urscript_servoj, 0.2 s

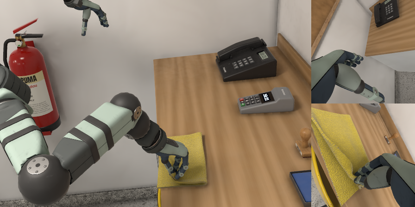R joints 120 115 67 124 71 27 -61, 328 -491 31, -5 2 -100, 90 -43 -6, 0, tips 12 33 105, 18 43 106, 4 44 106, -11 38 102. L joints 146 5 54 93 55 -17 -3, 534 24 267, 0 0 -100, -100 0 0, 81, tips 13 10 103, 18 -89 104, 3 -89 105, -11 -90 102. Torso joints 726. Camera -231 -1049 686, 59 63 -49, 68 -72 -10
servoj([2.0956, 1.9988, 1.1659, 2.1650, 1.2462, 0.4719, -1.0582]) # right
rq_move(255) # right
set_thumb([0.012, 0.033, 0.105]) # right
set_index([0.018, 0.043, 0.106]) # right
set_middle([0.004, 0.044, 0.106]) # right
set_ring([-0.011, 0.038, 0.102]) # right
servoj([2.5397, 0.0937, 0.9503, 1.6270, 0.9671, -0.2903, -0.0499]) # left
rq_move(0) # left
set_thumb([0.013, 0.010, 0.103]) # left
set_index([0.018, -0.089, 0.104]) # left
set_middle([0.003, -0.089, 0.105]) # left
set_ring([-0.011, -0.090, 0.102]) # left
set_torso([0.726])

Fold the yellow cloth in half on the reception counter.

servoj([2.0748, 2.0017, 1.1761, 2.1762, 1.2378, 0.4727, -1.0516]) # right
set_thumb([0.019, 0.076, 0.074]) # right
set_index([0.014, 0.016, 0.090]) # right
set_middle([0.004, 0.029, 0.097]) # right
set_ring([-0.010, 0.039, 0.102]) # right
servoj([2.5403, 0.0927, 0.9502, 1.6246, 0.9675, -0.2923, -0.0513]) # left
